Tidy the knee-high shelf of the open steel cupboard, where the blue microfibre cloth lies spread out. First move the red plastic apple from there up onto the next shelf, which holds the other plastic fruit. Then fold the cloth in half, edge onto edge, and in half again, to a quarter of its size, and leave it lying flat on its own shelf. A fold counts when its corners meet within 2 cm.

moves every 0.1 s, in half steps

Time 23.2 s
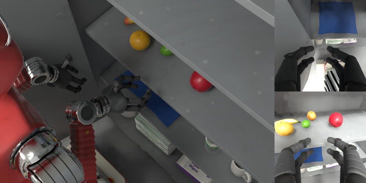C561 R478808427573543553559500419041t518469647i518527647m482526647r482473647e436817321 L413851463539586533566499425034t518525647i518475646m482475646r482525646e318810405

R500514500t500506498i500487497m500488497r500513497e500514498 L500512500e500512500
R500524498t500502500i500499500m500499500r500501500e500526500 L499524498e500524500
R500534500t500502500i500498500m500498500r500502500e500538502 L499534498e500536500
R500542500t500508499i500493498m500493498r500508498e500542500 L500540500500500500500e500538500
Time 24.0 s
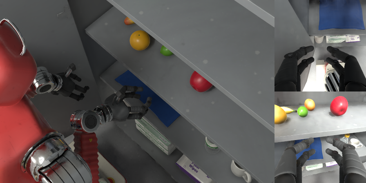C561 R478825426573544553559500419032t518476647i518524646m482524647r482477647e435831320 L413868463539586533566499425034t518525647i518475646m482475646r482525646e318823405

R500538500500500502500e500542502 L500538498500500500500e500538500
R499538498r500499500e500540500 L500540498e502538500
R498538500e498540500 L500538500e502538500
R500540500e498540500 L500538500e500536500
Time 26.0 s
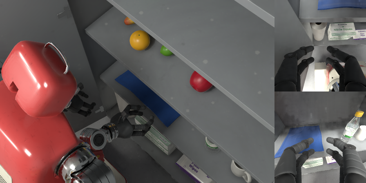C561 R478861427573544553559500419034t518475646i518525647m482525647r482475647e434868320 L413904463539586533566499425034t518525647i518475646m482475646r482525646e318857405

R524518520498498501500 L533480517507496496500
R547536541497496505500 L565458535513494489500
R560542550494494509500e549512541 L578450542514492487500e571536514
R556540549494494509500e555510543 L578450544514492487500e571534520
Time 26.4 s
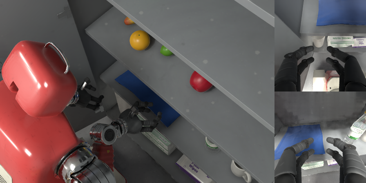C561 R486867434570548554561500421034t518475646i518525647m482525647r482475647e440870327 L425897470543580541569500427034t518525647i518475646m482475646r482525646e329862406

R556540547494494509500e551508542 L579458547514494487500e575532523
R556540547494494509500e547506543 L579466553514496487500e575530529
R556538549494494507500e547504543 L578478559511498490500e572526541
R556540549494494507500e547500543 L578488561508500492500e570522551
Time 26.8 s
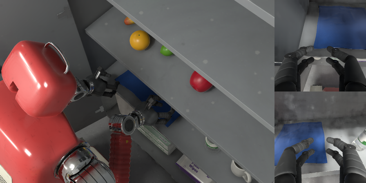C561 R498877444565554554564500423034t518475646i518525647m482525647r482475647e451871336 L442890481548572549571501430034t518525647i518475646m482475646r482525646e345869412

R558542550494494509500e548498545 L578496567506502491500e567518560
R556540549494494509500e546496545 L574504568506504493500e562514563
R554538547494496507500e545492544 L573508572505504495500e560508565
R551538544494496507500e542490539 L572508568505504495500e559502562
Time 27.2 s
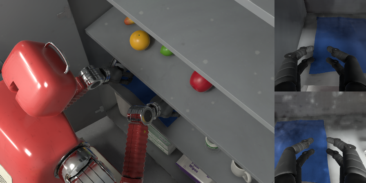C561 R510886455560560553567500426034t518475646i518525647m482525647r482475647e461871346 L459891496552568551570500428034t518525647i518475646m482475646r482525646e360872426

R546538538496496507500 L572510568505504495500e557498562
R535540532497496505500 L565516562503504495500
R522534520 L543522544
R514530512 L525530525502502499500
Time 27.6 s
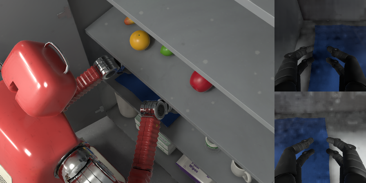C561 R518895462556564553568500427034t518475646i518525647m482525647r482475647e466869352 L473895509556565552568500427034t518525647i518475646m482475646r482525646e371871437

R507526506500498500500 L510532509
R503522503 L505530503
R501512502500500500500 L502518500
R500504500
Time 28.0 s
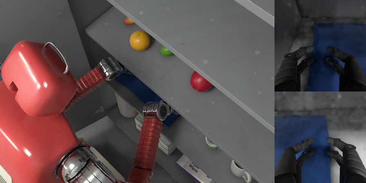C561 R520900463556564553569500428034t518475646i518525647m482525647r482475647e466869353 L475900511556564552568501426034t518525647i518475646m482475646r482525646e372871437

L498504500498500500500
Lm500500501r500500501
hold
R498502500t500501500i500498500m500498500r500501500 Lt500498500i500501500m500501501
R498502501t500505500i500495500m500495500r500505500 L499504498t500495500i500504500m500504500r500496500
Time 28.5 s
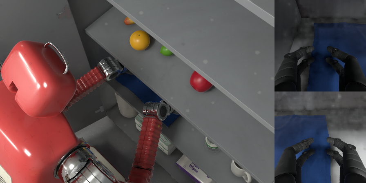C561 R520900464556564553569500427034t518475646i518525647m482525647r482475646e466869353 L475900511556564552568500426034t518525647i518475646m482475647r482525647e372871437

R495502503 L501504496m500505500r500495500
R495502503t500505500i500495500m500495500r500505500 L501504494t500495500i500504500m500505500r500495500
R496502501t500504500i500495500m500495500r500505500 L501504494t500495500i500504500m500505500r500495500
R495502503t500504500i500495500m500495500r500505500 L501504494t500495500i500504500m500505500r500495500
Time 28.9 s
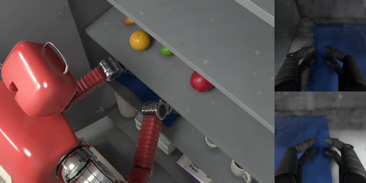C561 R519900464556564553569500428022t518481646i518519647m482520647r482480647e466869354 L475900510556564552568500426023t518519646i518479646m482479647r482521647e372871437

R495502503t500504500i500495500m500495500r500505500 L501504494t500495500i500504500m500505500r500495500
R496502501t500504500i500495500m500495500r500505500 L501504494t500495500i500504500m500505500r500495500
R496502501t500504500i500495500m500495500r500505500 L501504494t500495500i500504500m500505500r500495500
R495502503t500504500i500495500m500495500r500505500 L501504494t500495500i500504500m500505500r500495500
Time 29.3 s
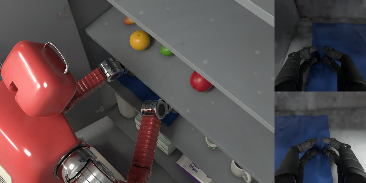C561 R518900465556564553569500428011t518486646i518513647m482515647r482484647e465869355 L476900509556564552568500426012t518512646i518484646m482483647r482516647e373871436

R495502503t500504500i500495500m500495500r500505500 L501504494t500495500i500504500m500505500r500494500
R495502503t500504500i500495500m500495500r500505500 L501504494t500495500i500504500m500505500r500494500
Rt500504500i500495500m500495500r500505500 L501504494t500495500i500504500m500505500r500494500
Rt500504500i500495500m500494500r500506500 Lt500495500i500504500m500505500r500494499
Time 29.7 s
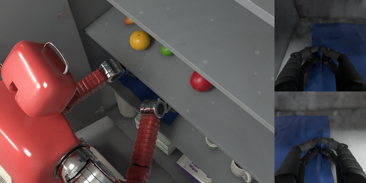C561 R517900466556564553569500428001t518491646i518508647m482511647r482489647e464869355 L477900508556564552568500426002t518506647i518488646m482488647r482511647e374871436

R498502500t500504501i500495500m500494500r500506500 Lt500495500i500504500m500506500r500493499
Rt500505500i500494499m500493499r500507499e507500498 Lt500495500i500504500r500493499
Rt500506500m500497499r500503499 Li500505500m500507499
Ri500496499m500495498r500504498 Li500506500m500502499r500498499
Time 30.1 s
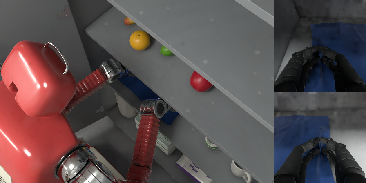C561 R517900466556564553569500427000t518494648i518506648m482510648r482490648e465869355 L477900508556564552568500426000t518503648i518490648m482490648r482510648e374871436

Rt500511494i500484492m500482492r500518492 L498506500i500507499
Rt500523486i500467479m500465480r500535480 Li500509499
Rt500533476i500453462m500453464r500548464 Li500508497m500504498r500496498
Rt500534474i500451457m500451458r500550458 Lt500487493i500519490m500517492r500482491
Rm500451459 Lt500475485i500534478m500533481r500466480
R497496497r500549459 L497498497500500500500t500465474i500546461m500545465r500454464
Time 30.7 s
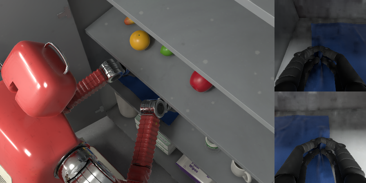C561 R517900466556564553569500427000t518497646i518506647m482507647r482491647e465869355 L477900508557564552568500426000t518502647i518493648m482491646r482509647e374871436

R490470489503500495500 L488472489505500495500t500464472i500548458m500546462r500452461e480502491
R482442481508500492500m500452459 L478444480508500492500r500453461e469504482
R477426478511500490500 L475426477509500490500i500548459e469504476
R477428476511500488500 L475428477511500490500m500546463e471502474
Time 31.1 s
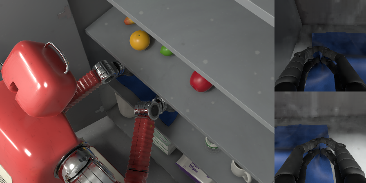C561 R514888462559557557569501428000t518497646i518506647m482507647r482491647e463870351 L473888504560558555567500426000t518501647i518492648m482492646r482508646e369872432

R471430474512500486500 L472430472511500488500e466502471
R467432469512500486500 L467430467514500487500e459502465
R464436464514500485500 L462436464514500485500e451500457
R459438459517500484500 L456436460517500484500e445496449
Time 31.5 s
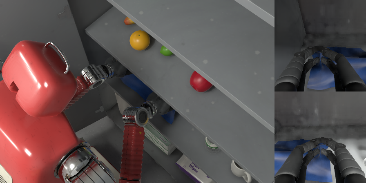C561 R506874456564545562569500428000t518497646i518506647m482507647r482491647e459871343 L465874497566546560567500426000t518501647i518492648m482492646r482508646e360872425

R455440458517502484500 L454440460517500484500e443492447
R455440456515502483500 L455442458517500482500e442488444
R454440455515500481500 L455440458517500482500e442484444
R460448461515500483500 L460446463514500485500e451482449
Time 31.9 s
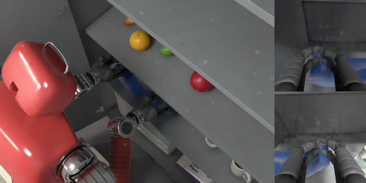C561 R497861446569529566569500428000t518497646i518506647m482507647r482492647e451871332 L456861488571529564567501426000t518501647i518492648m482492646r482508646e348869413

R477470478 L475468477508500492500e473488468
Le491496487
R500498500
R500496500502500499500
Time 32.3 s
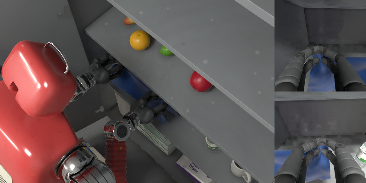C561 R495858445570526567569500428000t518497646i518506647m482507647r482492647e448871328 L454858487571526565567501426000t518501647i518492648m482492646r482508646e344868409

hold
R500500500500500500500
hold
hold
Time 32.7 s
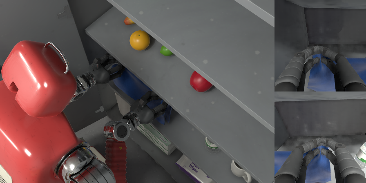C561 R495858445570525567569500428000t518497646i518506647m482507647r482492647e448871328 L454859487571526565567501426000t518501647i518492648m482492646r482508646e344868409

hold
hold
hold
hold
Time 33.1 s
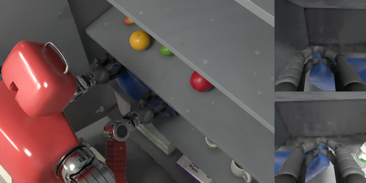C561 R495858445570525567569500428000t518497646i518506647m482507647r482492647e448871328 L454859487571526565567501426000t518501647i518492648m482492646r482508646e344868409

R520518519495500505500 L522520520495500503500
R541540541492500508500 L543542542492500508500e546516549
R553552551491500510500 L551552552491498510500e553518559
R550550548489500512500 L547550549489500512500e552514556
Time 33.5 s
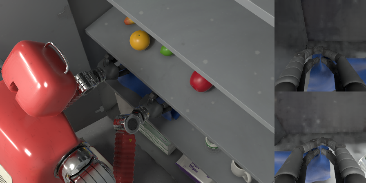C561 R504868453568533565569500427000t518497646i518506647m482507647r482492647e453871336 L463868495569534564568500426000t518501647i518492648m482492646r482508646e352871417

R548552545489500512500 L546552545489500512500e551508552
R546556547488500514500 L546554545488500514500
R545558544486500513500e539494549 L545558544488500514500
R543554542486498513500 L541556543488500514500
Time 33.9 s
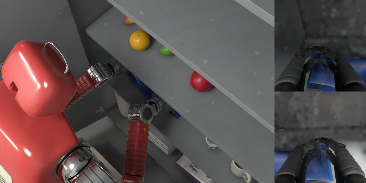C561 R513879462565544561569500427000t518497646i518506647m482507647r482492647e460870347 L472880504566545561568500426000t518501647i518492648m482492646r482508646e363872428

R540552537488498514500 L538552538488500514500
R537546534491500512500 L536546536489500512500
R533540531491500510500 L531540531489500510500
R530536530492500508500e526488537 L528536528492500508500
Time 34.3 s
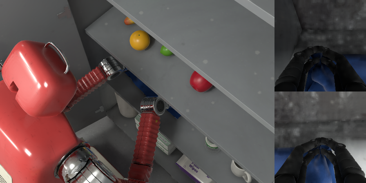C561 R522892470560555557569500427000t518497646i518506647m482507647r482492647e466868356 L480892512561556556568500426000t518501647i518492648m482492646r482508646e374871437

R526534527492500506500e526486535 L526534527494500509500
R525532525492500506500 L525532525494500507500
R513516514 L515516514
R503502503t500532476i500452458m500453460r500548460 Lt500466474i500547459r500454462
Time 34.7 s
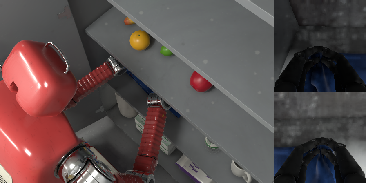C561 R526897475559560555569500427000t518497646i518506647m482507647r482492647e470866363 L485898517559560554568500426000t518501647i518492648m482492646r482508646e380869442

Rt500521485i500464473m500464474r500536474 Lt500478484i500536474m500534477r500465476
Rt500498497i500493493m500493493r500508493 Lt500503496i500508492m500507494r500492494
Rt500480501i500516499m500515499r500486499 Lt500521500i500485499m500486500r500514500
Rt500480501i500520500m500519499r500482499 Lt500522500i500482500m500482500r500518500
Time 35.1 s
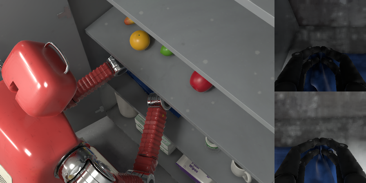C561 R526897475558560555569500427007t518487646i518509645m482512645r482487645e470866363 L485898517559560554568500426007t518512645i518490645m482487645r482513645e380869442

Rm500520501r500481501 Lm500481502r500520501
Rm500511501r500490501 Li500490501m500490501r500510501
Rm500503500r500498500 Lm500498500r500502500
R499494498m500499500r500501500 L499494498m500501500
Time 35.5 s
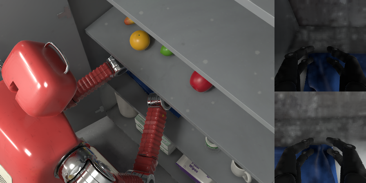C561 R526897475558560555569500427033t518475647i518524647m482527646r482473646e470866363 L485898517559560554568500426033t518525646i518476647m482473646r482527647e380869442

R490480489m500498500 L490482489e487502501
R480466481 L480466481
R471458474 L472456472
R467456469 L469454469
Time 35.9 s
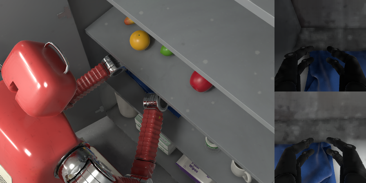C561 R521891470558560555569500427034t518475647i518525647m482525646r482474646e469867359 L480891512559560554568500426034t518525646i518475647m482474646r482526646e376870440

R459450459502500499500e485512461 L458452461502500499500
R453448451503500497500e481512452 L450448452503500497500
R447448448503500495500e473512450 L447448448503500495500
R449450450505500495500e470510455 L449450450505500495500
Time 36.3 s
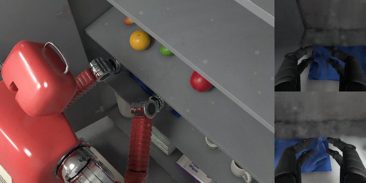C561 R511880460560557557569500428034t518475647i518525647m482525646r482474646e464870350 L469880502561557555568500426034t518525646i518475647m482474646r482526646e367872432

R467470467e480506472 L467470467
hold
hold
hold
L500496500
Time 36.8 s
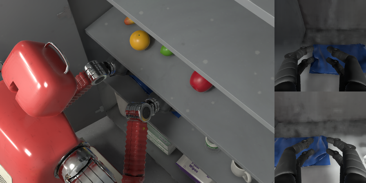C561 R508878457560556557569500428034t518475647i518525647m482525646r482474646e462870346 L467878499561556556568501426034t518525646i518475647m482474646r482526646e363872429

L500496500
hold
L500494500
hold
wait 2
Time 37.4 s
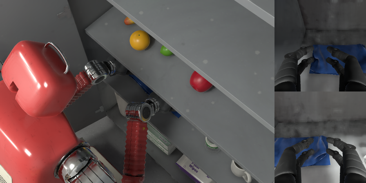C561 R508878457560556557569500428034t518475647i518525647m482525646r482474646e462870346 L467878499561556556568501426034t518525646i518475647m482474646r482526646e363872429

R517516529498500501500 L528516519498500501500
R537536559495500505500 L556536541495500505500
R548544570494500507500e532484568 L566546550492500508500e563492553
R547542568494500507500e535480567 L564544547494502507500
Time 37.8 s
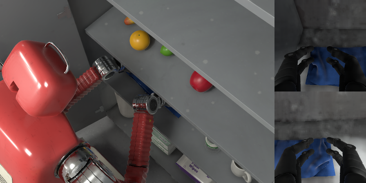C561 R513883465559559556569500427034t518475647i518525647m482525646r482474646e465869356 L475883505559559555568500426034t518525646i518475647m482474646r482526646e373871435

R544542563494500507500e529478565 L561544546494502507500
R538542555494500507500e523480557 L552542540495500505500
R528536538 L536536528497500503500
R515534522 L519534515
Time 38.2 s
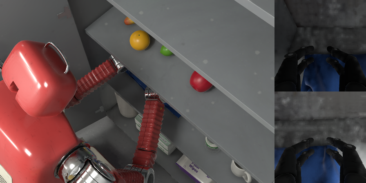C561 R523894479556564553569500427034t518475647i518525647m482525646r482474646e470864368 L488895515556564552567500426034t518525646i518475647m482474646r482526646e384868444

R508530510 L508530508
R505526505 L505526505
R504514501 L501514502
L500504500
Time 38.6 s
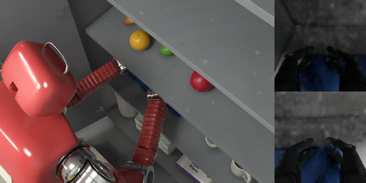C561 R524899481556563553569500427034t518475647i518525647m482524646r482474646e470864370 L489899516557564552567501426034t518525646i518475647m482475646r482525646e385867444

Rm500501501
hold
R500504498500500502500 Lm500501501r500500501
R502502499504506507500r500501501
R505500497512514511500m500502502
R505498497515516514500
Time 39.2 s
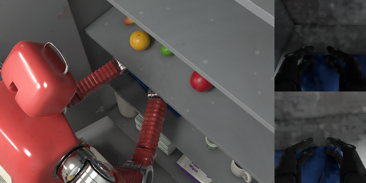C561 R525899480556564553565506424034t518475647i518525647m482524646r482475647e469864371 L489899516557564552567501426034t518525646i518475647m482475647r482525647e385867444

R505498497513514514500
R508500494508510508500
R511502490r500500499
R514504487m500503501e512502486
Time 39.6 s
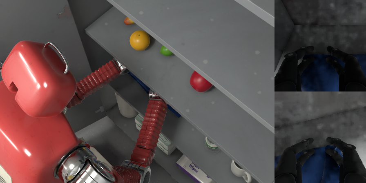C561 R526898480556564553559515421034t518475647i518525647m482523647r482475647e467865371 L489899516557564552567501426034t518525646i518475647m482475647r482525647e385867444

R514502485
R514502485m500506501
R512502484m500507501
R507502489493494494500m500508501 Lm500500499
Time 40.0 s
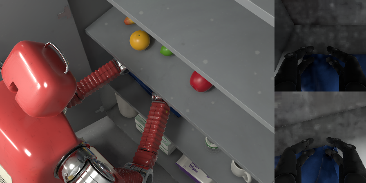C561 R529899477556564553559515421034t518475647i518525647m482521646r482475646e469865368 L489899516557564552567501426034t518525646i518475647m482475647r482525647e385867444

R501504494488488489500
R499506498485484486500m500509501
R497506497487484486500
R499504496492490492500m500509502 L498504500
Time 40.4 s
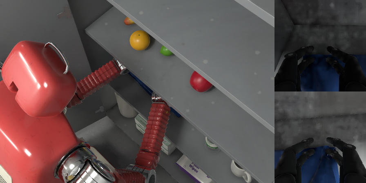C561 R528899477556563554568502427034t518475647i518525647m482524646r482475646e472865367 L490899516557564552567500426034t518525646i518475647m482475646r482525647e385867444

Lm500500501r500499500
Rm500508502r500500501
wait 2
Lr500499499
Rt500501500i500499500m500503501r500501500 Li500501500m500501500r500498499
R499504498t500504500i500496500m500496500r500505500 L499504498t500497501i500504500m500505500r500495500
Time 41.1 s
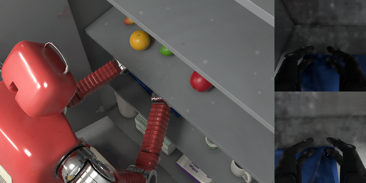C561 R528899477556563554569501428033t518475647i518524647m482526647r482475647e472864367 L490899516557564552567500426034t518525646i518475647m482475647r482525646e385867444

R498504500t500505500i500495500m500495500r500506500 L501504496t500496500i500505500
R498504501t500505500i500495500m500495500 L501504496t500496500i500505500m500505500
R496504501t500505500i500495500m500494500r500507499 L501504496t500495500i500505500m500505500r500494500
R496504501t500505500i500495500m500495500r500507499 L503504495t500496500i500505500m500505500r500494500
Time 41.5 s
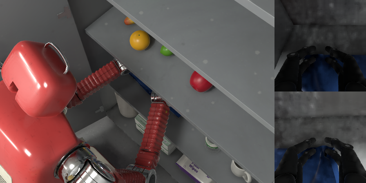C561 R527899478556563554569501428022t518481647i518519647m482522647r482479647e472864367 L490899516557564552567500426024t518521646i518480647m482479647r482522647e386867444

R496504501t500505500i500495500m500494500r500507499 L503504495t500496500i500505500m500505500r500494500
R496504501t500505500i500495500m500494500 L503504497t500495500i500505500m500505500r500494500
R496504501t500505500i500495500m500494500r500506500 L501504496i500505500m500505500r500494500
R496504501t500505500i500495500m500494500r500506500 L501504494t500496500i500505500m500506500r500493499
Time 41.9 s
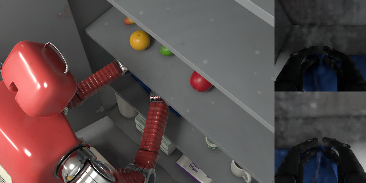C561 R527899479556563554569501428009t518488647i518513647m482516647r482484647e471864368 L491899515557564552567500426012t518514646i518487647m482484647r482517647e387867444

R496504501t500505500i500495500m500494500r500506500 L503504495t500495500i500505500m500506500r500493499
R498504501t500505500i500495500m500494499r500507499 L503504497i500505500m500506499r500493499
R498504501t500505500i500495500m500493499r500507499 L501504496t500495500i500505500m500507499
Rt500505500i500495500m500493499r500507499 L501504496t500495500i500505500m500507499r500494499
